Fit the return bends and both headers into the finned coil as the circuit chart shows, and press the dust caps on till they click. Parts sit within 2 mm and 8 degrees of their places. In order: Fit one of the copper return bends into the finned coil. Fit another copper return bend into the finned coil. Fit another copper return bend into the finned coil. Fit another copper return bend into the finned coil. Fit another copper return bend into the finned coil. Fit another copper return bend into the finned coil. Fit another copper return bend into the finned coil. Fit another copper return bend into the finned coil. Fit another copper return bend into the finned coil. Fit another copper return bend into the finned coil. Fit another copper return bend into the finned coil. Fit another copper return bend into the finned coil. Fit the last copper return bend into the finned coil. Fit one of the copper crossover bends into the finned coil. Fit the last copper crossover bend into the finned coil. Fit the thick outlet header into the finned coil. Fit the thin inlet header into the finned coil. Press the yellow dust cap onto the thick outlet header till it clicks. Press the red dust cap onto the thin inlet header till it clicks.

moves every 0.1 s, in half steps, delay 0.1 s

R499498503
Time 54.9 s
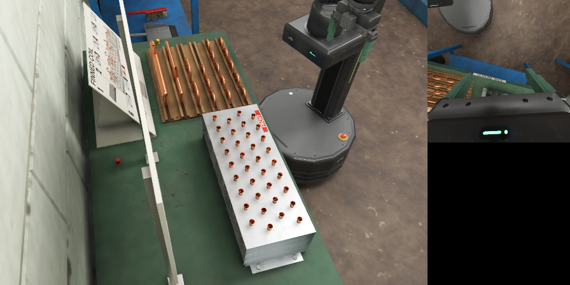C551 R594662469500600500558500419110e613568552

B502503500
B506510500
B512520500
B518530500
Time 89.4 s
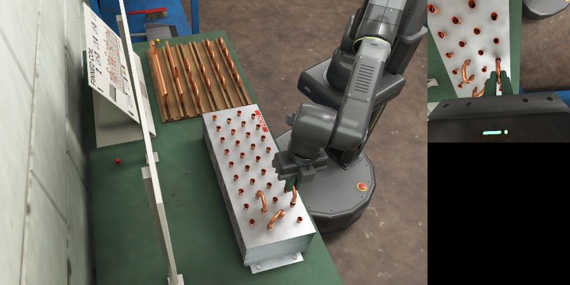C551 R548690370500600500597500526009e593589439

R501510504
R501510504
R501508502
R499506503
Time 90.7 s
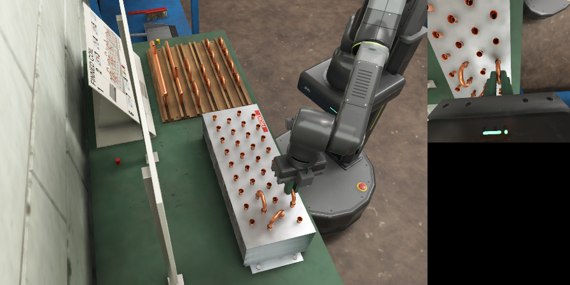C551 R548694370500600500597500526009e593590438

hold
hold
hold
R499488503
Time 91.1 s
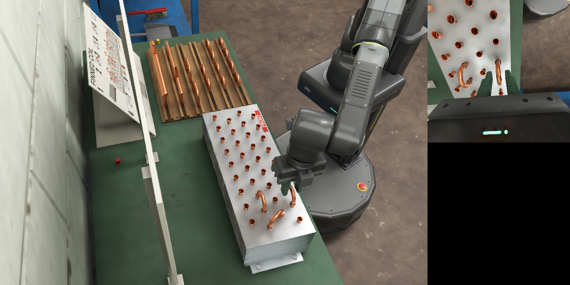C551 R548694370500600500597500526026e593590438

R499470504
R498460518
R493462541
R487474566502500499500
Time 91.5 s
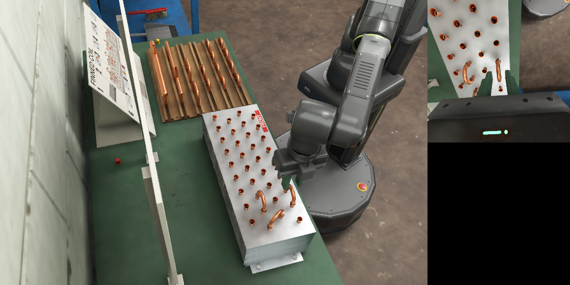C551 R547688372500600500597500526026e593588440

R483490589
R481502602501500497500
R481506609
R481508609500500500500
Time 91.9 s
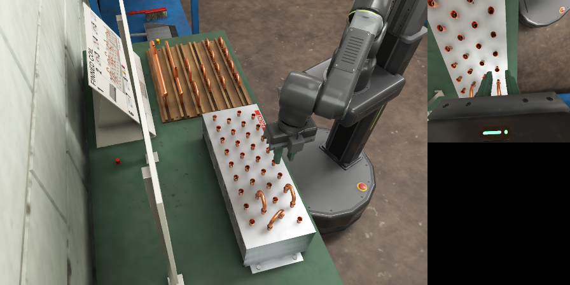C551 R544687391502600501597498526026e593581451

R480510607
R480512605500500500500
R480514605
R480514607
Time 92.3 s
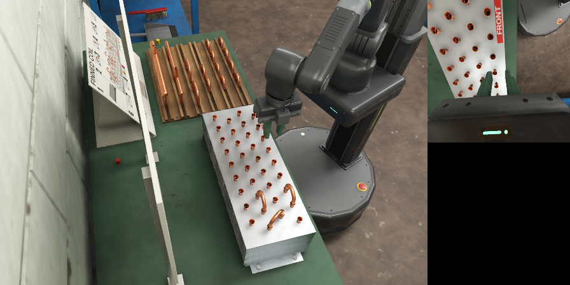C551 R539690417502600500597498526026e593574466

R482514606
R482514606
R480516605
R480516605
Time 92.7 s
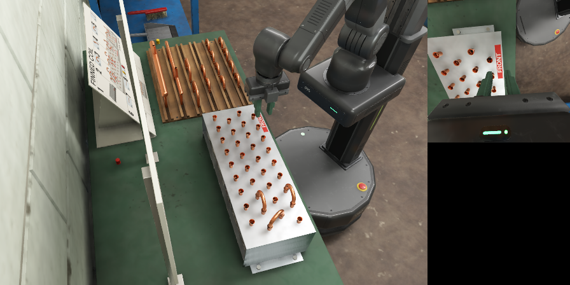C551 R534693439502600500597498526026e592572475

R482518604
R482518604
R480518605
R480518605
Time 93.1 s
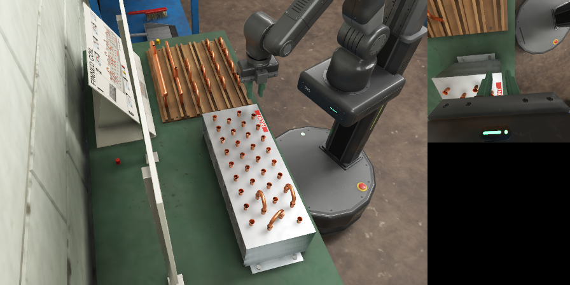C551 R530697462502600500597498526026e589571482

R482518604
R482520604
R479524603
R481526602
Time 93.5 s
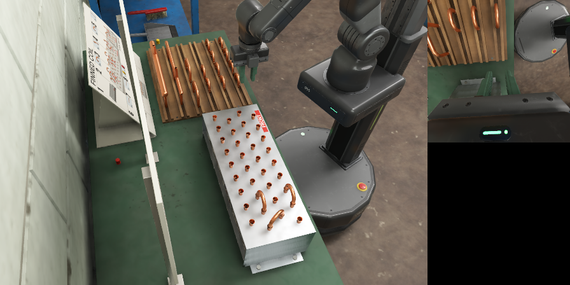C551 R526701482502600500597498526026e585571487

R481526602501500502500
R483532595501500504500
R483540583
R489546559
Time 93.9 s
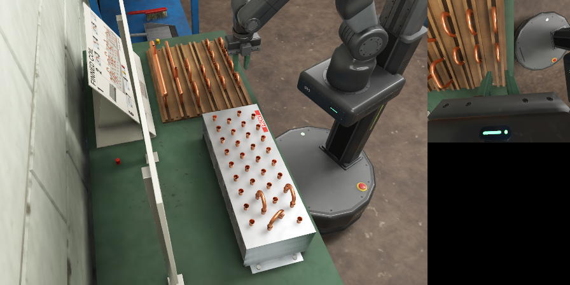C551 R522709505501600499597500526026e574574496

R494544530
R499532509
R501514502
hold
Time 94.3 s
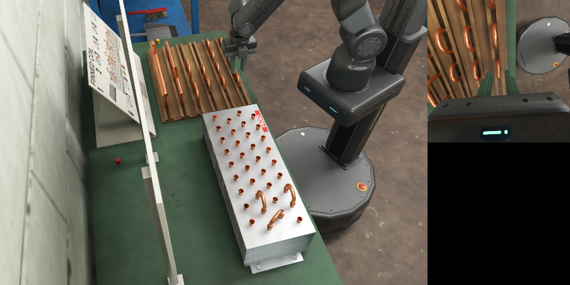C551 R521716509500600500597500526026e567578497

hold
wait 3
R503500497
hold
hold
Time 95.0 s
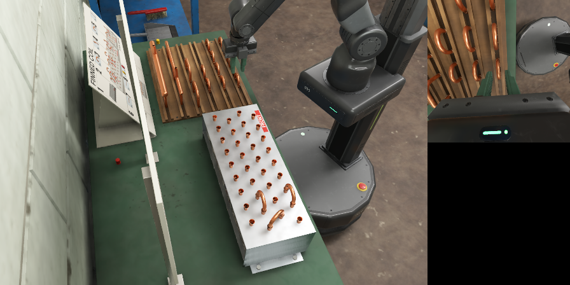C551 R521716509500600500597500526026e567578497

hold
R501510497
R501520496
R501524496
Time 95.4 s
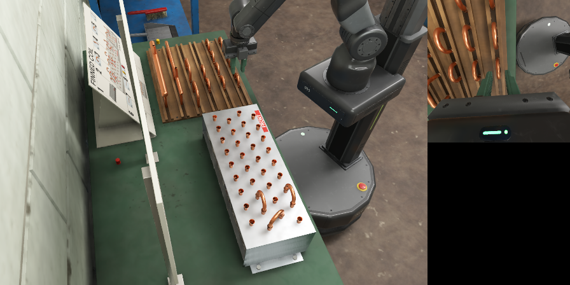C551 R521718508500600500597500526026e565579496

R501522497500500500474
R502516499
R502508499
R502502499
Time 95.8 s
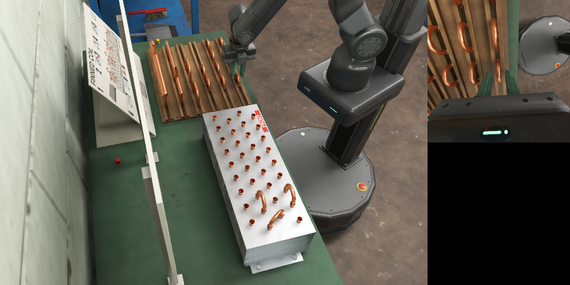C551 R521722508500600500597500526026e562581496

hold
hold
hold
hold
R502480499
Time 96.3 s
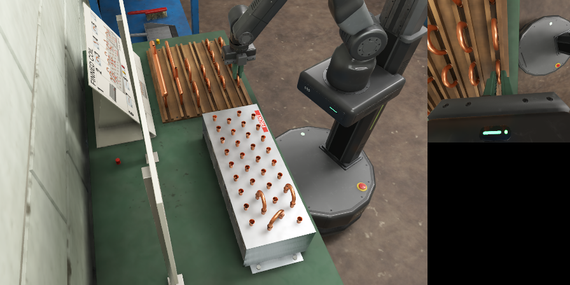C551 R521722508500600500597500526009e562581496

R502460495
R503442478
R503432454
R503436429501500497500
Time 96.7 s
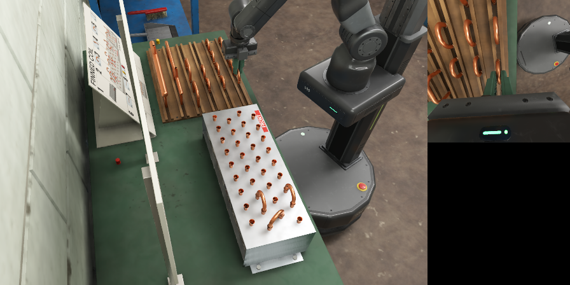C551 R521713504500600500597500526009e568577495

R504446409502500495500
R505454401
R505456401499498498500
R505458401499498496500
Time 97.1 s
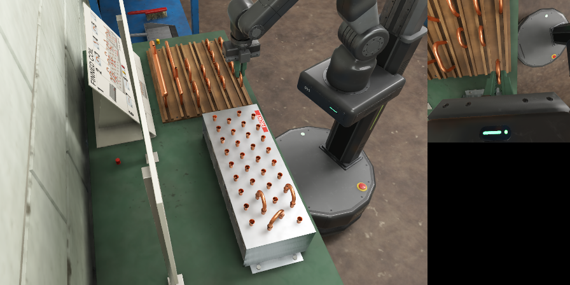C551 R522702485502600502597497526009e579573489

R503458399
R504462397499500498500
R506466396499500498500
R506470396501500497500
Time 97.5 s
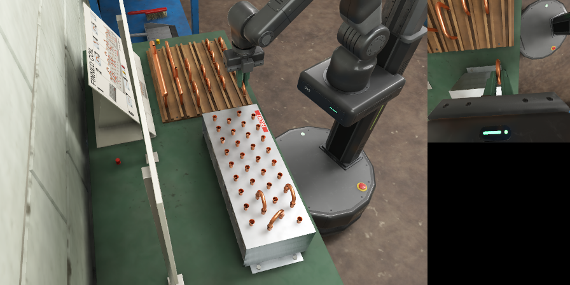C551 R522693463504600502596496527009e585572483

R503472395
R501476394499500498500
R501478394
R499482394
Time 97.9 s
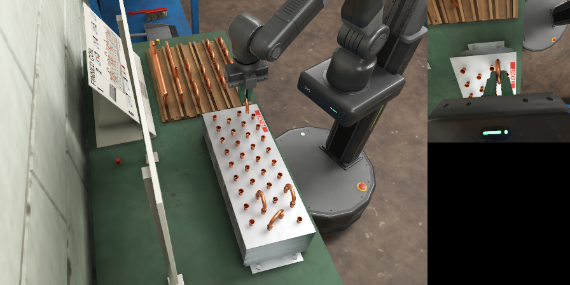C551 R523687440505600503596494527009e586573475

R498484393498500501500
R496486393
R496488393497500503500
R494488394
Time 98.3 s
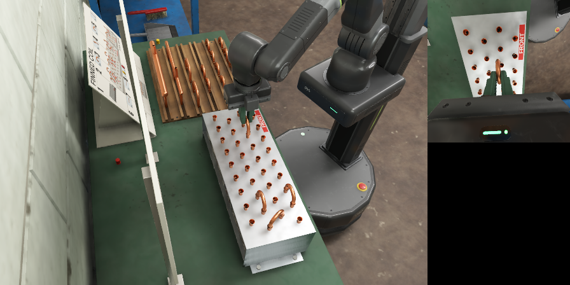C551 R522684417505600503596494526009e584578464

R494488394
R494490394499502503500
R496494393
R496494393497500503500
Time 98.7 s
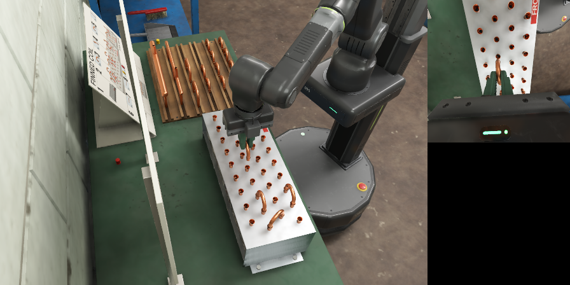C551 R520682391503600502597497526009e580587448

R495496396497500503500
R495506408497500503500
R497520425497500503500
R499532456497500503500
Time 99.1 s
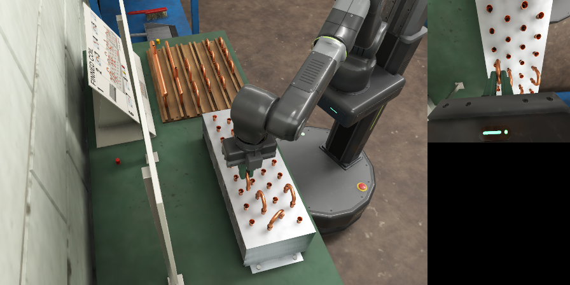C551 R519684370501600501597499526009e578598436

R500534483
R499520498
R501506502
hold
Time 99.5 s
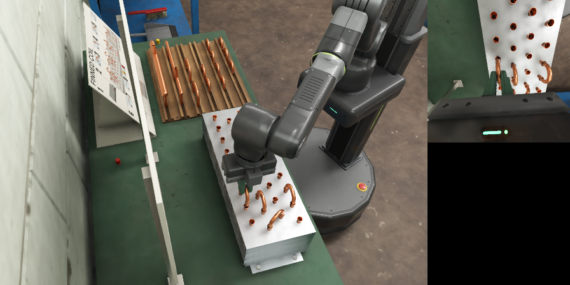C551 R519689368500600500597500526009e577600433

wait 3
R499498504
hold
R499496504
hold
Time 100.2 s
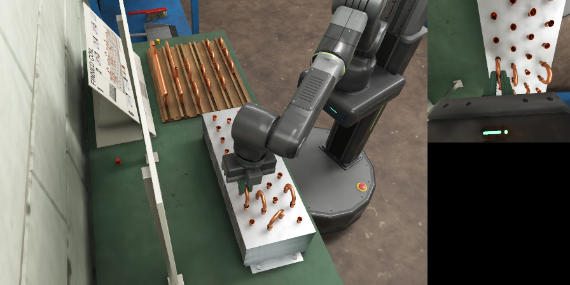C551 R519689368500600500597500526009e577600433

hold
hold
R501502504
R499506503
R499508503
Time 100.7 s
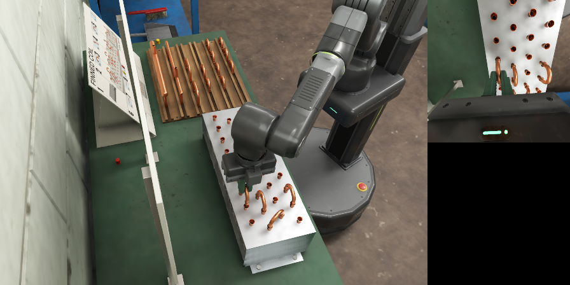C551 R519689368500600500597500526009e577600433

R501508502
R501510502
R501510502
R501510504
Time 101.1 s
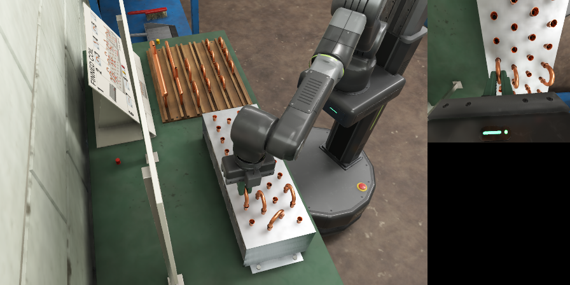C551 R519692368500600500597500526009e577601433

R501508504
R501506502
hold
hold
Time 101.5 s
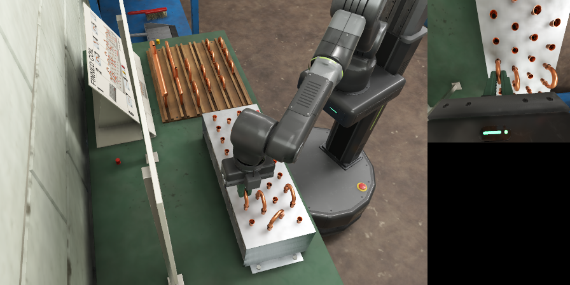C551 R519693368500600500597500526009e577601432

R499500503498500501517
hold
hold
hold
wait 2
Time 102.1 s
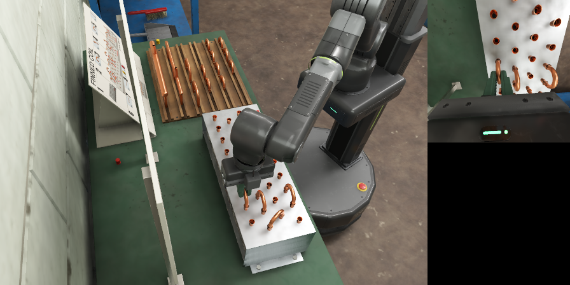C551 R519693368500600500597500526009e577601433

hold
R501500504500500500500
R501494504
R501478504
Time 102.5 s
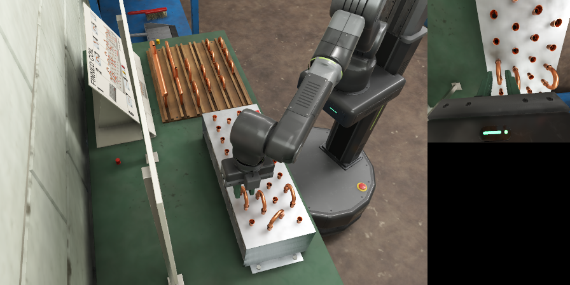C551 R519694368500600500597500526026e577601433

R499462509
R497458533
R496466561501500497500
R493482587
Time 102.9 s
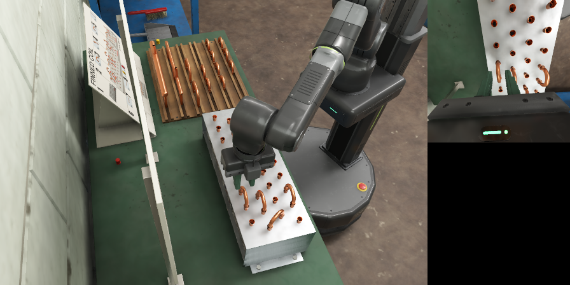C551 R518686375500600500597500526026e578596438

R491498605
R491506613
R492508615
R491512613501500497500
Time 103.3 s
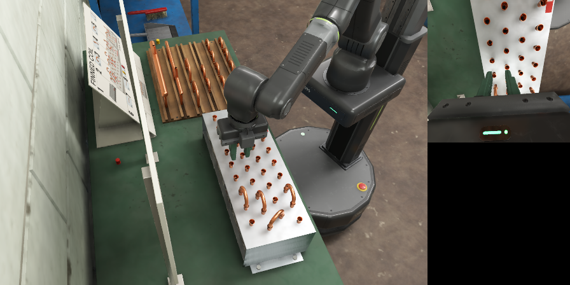C551 R516687394501600500597499526026e578588448

R491514613
R491516613
R491514613
R491514611
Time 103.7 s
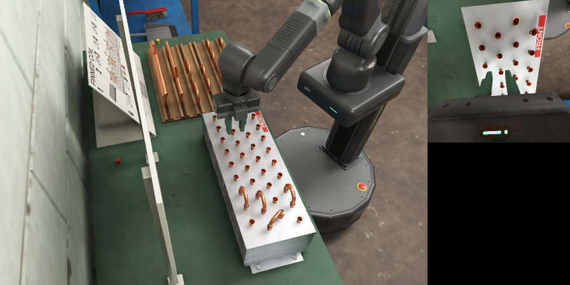C551 R514691422502600500597498526026e578580463

R493516611
R493518611
R493518611
R493518611
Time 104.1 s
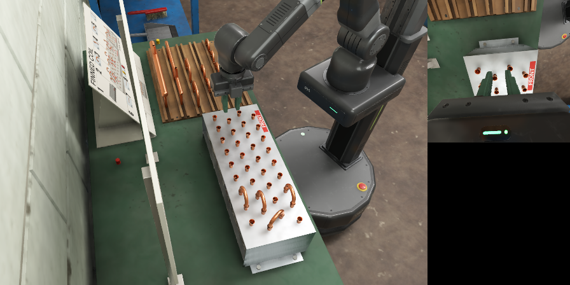C551 R512694443502600500597498526026e578578470

R493518611
R493518611
R493520611501500502500
R493522611
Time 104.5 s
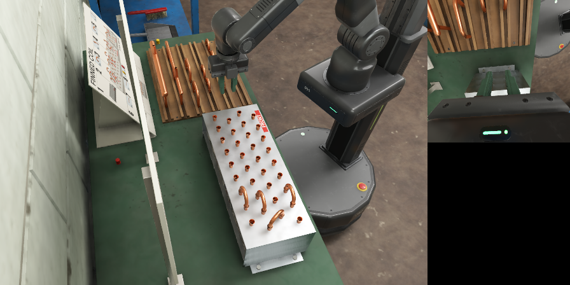C551 R510699469502600500597498526026e575576482

R494524610
R494528608501500502500
R493530606
R494538598501502502500
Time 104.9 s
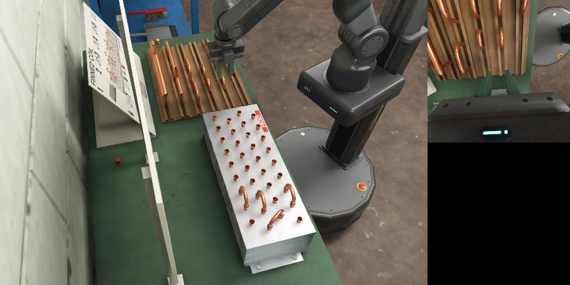C551 R509704490501600500597499526026e571577488

R496546580
R498548549501500502500
R501542521
R502524506
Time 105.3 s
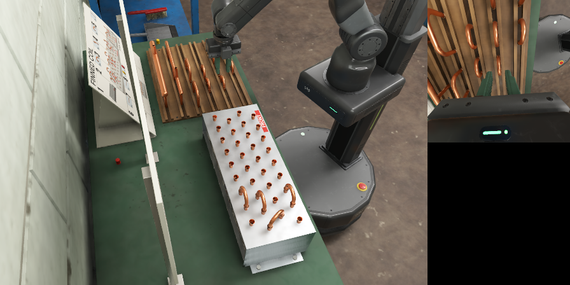C551 R508714505500600499597500525026e563580495

hold
hold
hold
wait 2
R503498497
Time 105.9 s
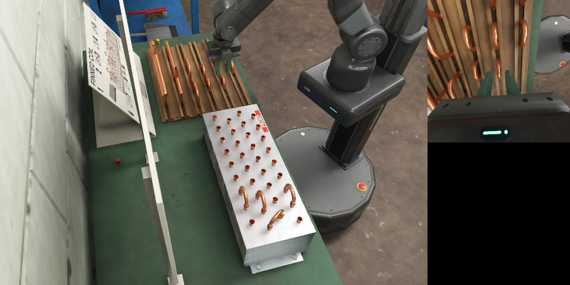C551 R508716505500600500597500525026e561582495

R502498495
hold
hold
hold
R504510499
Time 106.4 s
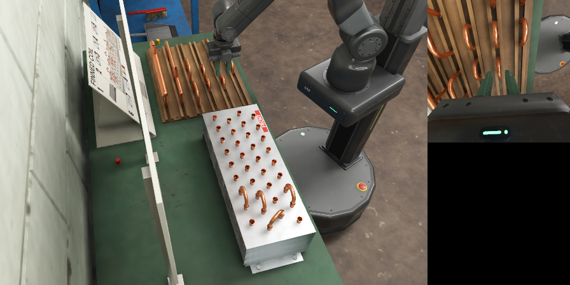C551 R508716504500600500597500525026e561582495

R504520499
R502524499
R503522501500500500474
R503516501
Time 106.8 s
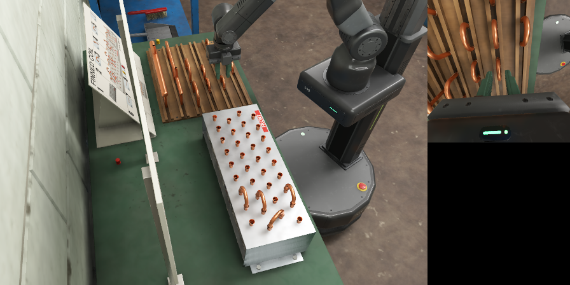C551 R508720504500600500597500525026e557584494

R502508499
hold
hold
hold
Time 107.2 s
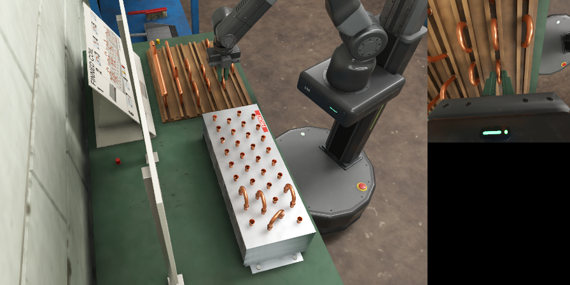C551 R508722504500600500597500525009e556585494

hold
hold
R504482499
R503462497
R508442480
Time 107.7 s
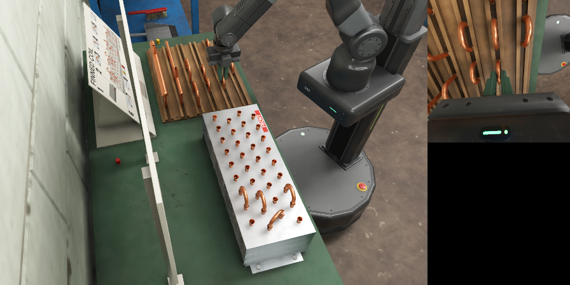C551 R508720504500600500597500525009e557584494

R513432459502498499500
R520436436501498497500
R526446417501500497500
R527452408501500497500
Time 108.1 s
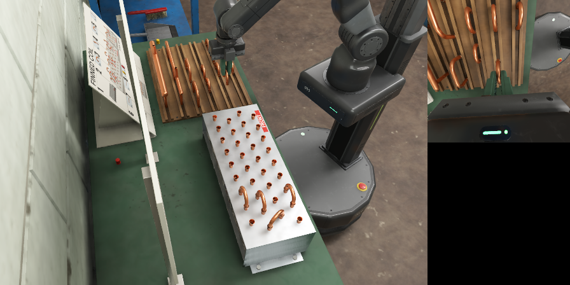C551 R511705491501600501597499526009e571576490

R529454407499498496500
R529458407499498496500
R528460405
R527462403499500498500
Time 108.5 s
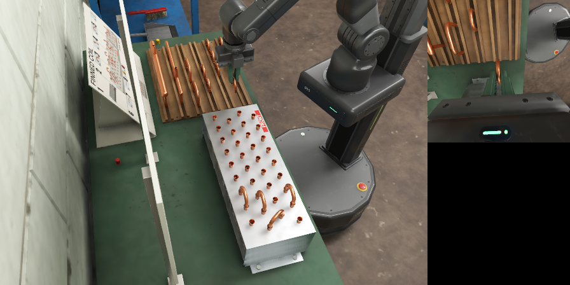C551 R517696471503600501596497527009e581573484

R527464403499500496500
R525468402
R524470400
R523474398
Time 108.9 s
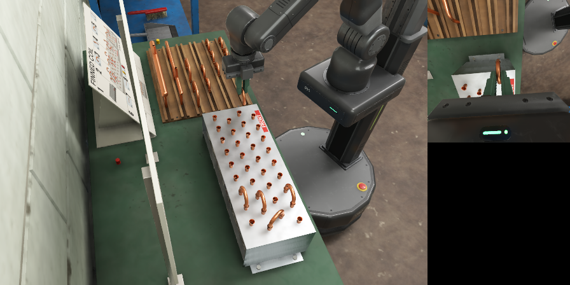C551 R522689450504600501596495527009e586573478

R522478399498500501500
R522484399
R522486399
R521486397498500501500
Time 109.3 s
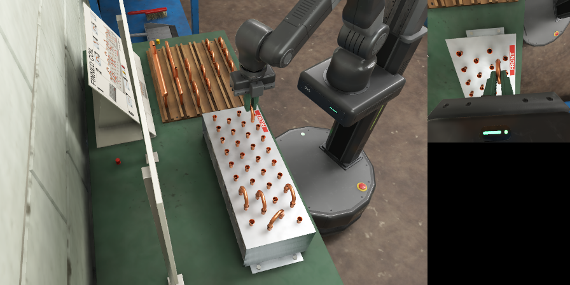C551 R527685427504600501596496527009e588574470

R521486397
R522488399499502503500
R522488399
R522490399
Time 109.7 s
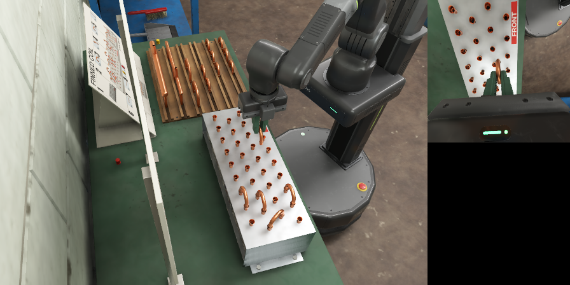C551 R531683405503600501597497526009e589578459

R521492397
R521494397499500503500
R520496402
R519508415497502503500
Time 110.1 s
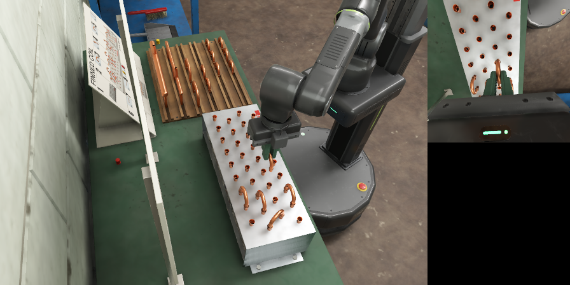C551 R535682385501600501597498526009e589583450

R515520433
R509530461
R504534486
R502522499
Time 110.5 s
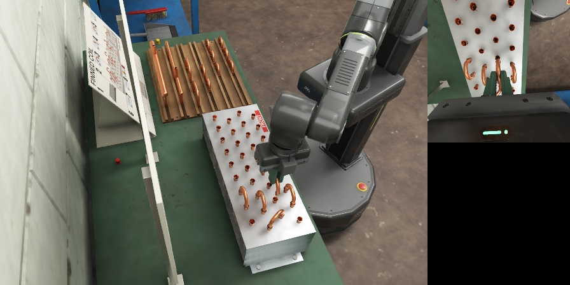C551 R537688372500600500597499525009e588590439

hold
hold
hold
R499498503
hold
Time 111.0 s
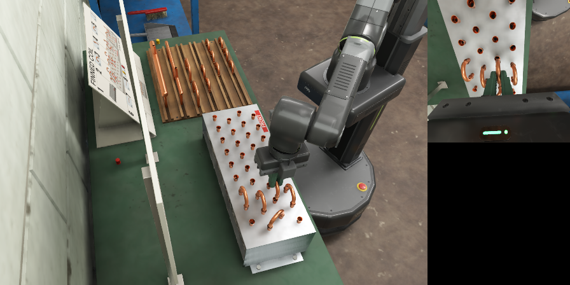C551 R538689372500600500597500525009e588590439

R499500503501500502500
hold
R501502502
R501504502
